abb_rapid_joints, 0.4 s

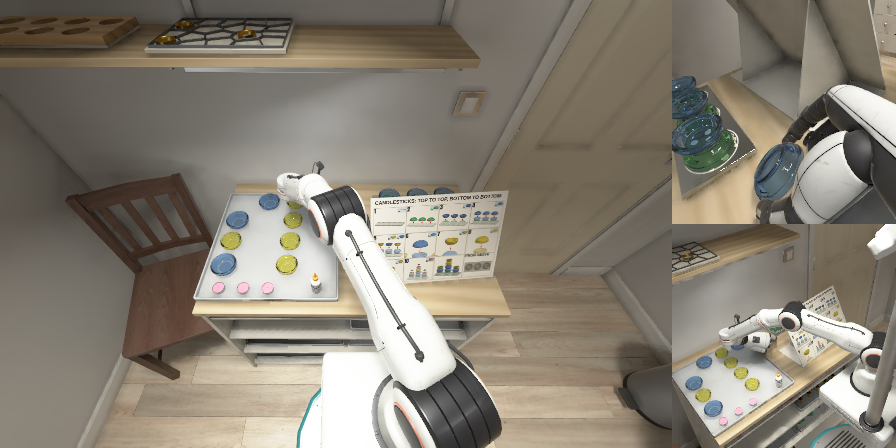R joints -26 72 55 -79 111 161, 713 74 39, 45 -54 -71, -77 -64 0, 53, tips 21 16 176, 22 115 178, 9 64 89, -14 61 79, -31 60 72. Torso joints 586. Base. Head 0 50. Camera 19 158 828, 64 0 -77, 0 -100 0
MoveAbsJ [-26.1,72.1,54.7,-79.4,111.1,160.7], vmax, fine, tool0;
g_MoveTo 52.6;
Set_thumb [21.1,15.9,176.1];
Set_index [21.6,115.4,177.8];
Set_middle [8.8,64.3,88.7];
Set_ring [-14.2,60.6,79.4];
Set_little [-31.3,59.8,72.3];
Set_torso [586.4];
Set_base [0.0,0.0,0.0];
Set_head [-0.1,50.5];

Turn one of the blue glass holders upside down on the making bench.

MoveAbsJ [-25.1,70.8,54.8,-74.0,109.6,156.2], vmax, fine, tool0;
g_MoveTo 37.3;
Set_thumb [22.1,27.4,175.5];
Set_index [22.3,104.4,177.0];
Set_middle [8.8,64.3,88.6];
Set_ring [-14.7,60.4,79.5];
Set_little [-30.5,59.3,72.6];
Set_base [0.1,0.0,0.0];
